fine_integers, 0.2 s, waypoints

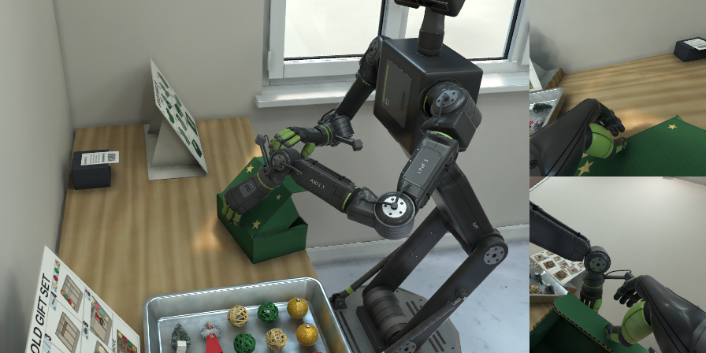R 429 66 1016, 73 33 -60, 54 25 80, 44, tips 15 17 124, 21 77 125, 4 77 126, -13 78 121, -28 80 110. L 568 113 905, 3 -41 -91, -97 -23 7, 7, tips 15 -35 125, 21 -57 126, 4 -58 126, -12 -58 122, -28 -60 109. Base. Camera 802 1416 1791, -20 -84 -51, -98 22 2
42859,6625,101565,13184,20602,10296,4436,1507,1739,12404,2140,7654,12546,417,7697,12557,-1255,7762,12148,-2803,7972,10960,56769,11268,90454,22109,-17241,4083,734,1495,-3515,12467,2087,-5748,12574,399,-5751,12559,-1244,-5802,12181,-2769,-5962,10938,0,0,0

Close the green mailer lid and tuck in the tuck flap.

42868,6758,100834,13287,20762,10110,4537,1497,1638,12415,2138,7658,12543,420,7701,12553,-1252,7767,12145,-2798,7989,10958,56759,11240,90370,22116,-17245,4076,1052,1519,-3237,12534,2086,-5768,12579,400,-5770,12568,-1245,-5795,12183,-2762,-5958,10939,1,2,-1
